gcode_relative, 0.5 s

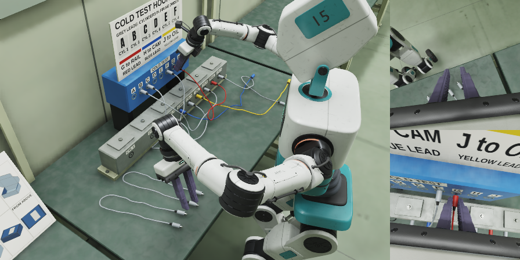R 620 -310 225, 43 -14 -89, -31 -95 0, 14. L 370 347 200, -32 19 -93, 50 87 0, 27. Base. Camera 185 977 1103, 20 -71 -68, -96 -28 1

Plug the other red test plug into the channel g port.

T1 G91 G1 X5.0 Y-1.7 Z-0.6 A0.0 B0.0 C0.0 S0.0
